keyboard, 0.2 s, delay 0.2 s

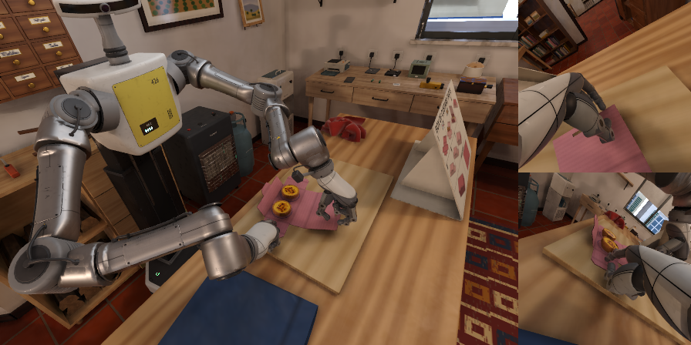R -30 581 407, 13 97 19, 55 -23 80, 0, tips 27 86 102, 33 126 128, 5 44 71, -11 41 63. L 162 530 451, -12 99 -4, -90 -9 43, 8, tips 17 -34 122, 18 -70 125, 7 -47 80, -11 -43 72. Base. Camera 581, -5 61 79, 100 8 0

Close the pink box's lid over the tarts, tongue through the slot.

L> a21 r18 w11 x7 index 0 1 -1
